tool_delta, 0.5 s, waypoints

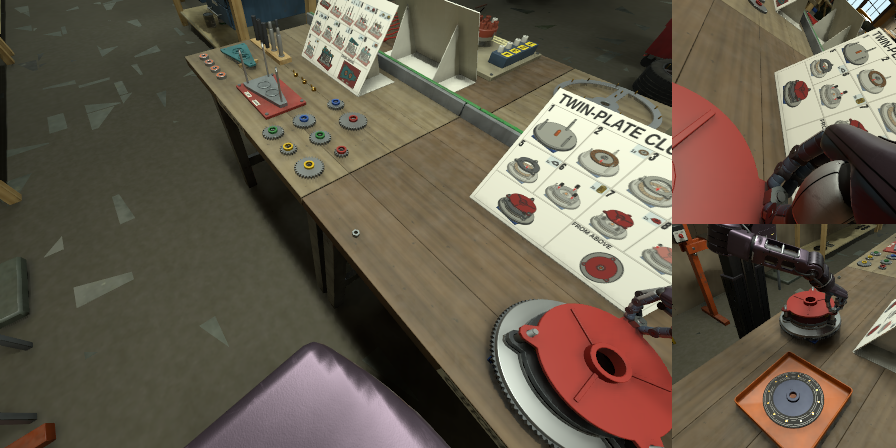R 500 458 126, -1 100 -1, -6 1 100, 11, tips 13 28 104, 20 50 105, 5 52 105, -9 35 47, -18 35 43. Base. Head 50 55. Camera 1432, 0 82 58, 100 0 0

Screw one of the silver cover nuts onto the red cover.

R501501501499501580489t501511497i499494498m500495498r500500500l500500500 B500500500
